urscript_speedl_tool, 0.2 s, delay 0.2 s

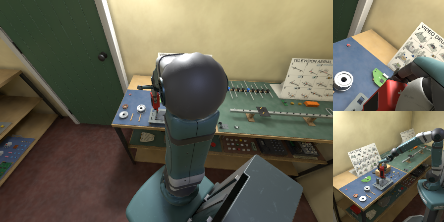R -71 522 565, -16 99 -2, 0 2 100, 37, tips 5 19 123, 22 67 125, 5 76 125. Base. Head -43 49. Camera 735, 0 75 66, 100 0 0

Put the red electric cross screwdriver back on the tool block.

speedl(in_tool([0.006, 0.001, -0.019, 0.03, -0.33, -0.48]), a=5)
rq_move(194)
set_thumb([0.000, 0.000, 0.000])
set_index([-0.002, -0.006, 0.000])
set_middle([0.000, 0.000, 0.000])
set_base([0.000, 0.000, 0.00])
set_head([0.00, 0.00])
